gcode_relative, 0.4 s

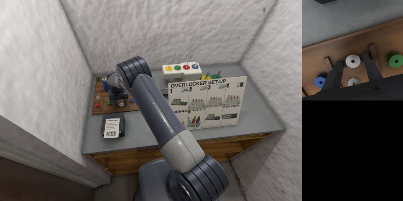R 585 267 24, 0 0 -100, 0 100 0, 42. Base. Head -7 54. Camera 14 145 817, 58 -8 -81, -13 -99 0

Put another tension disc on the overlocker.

G91 G1 X0.0 Y-0.4 Z-4.0
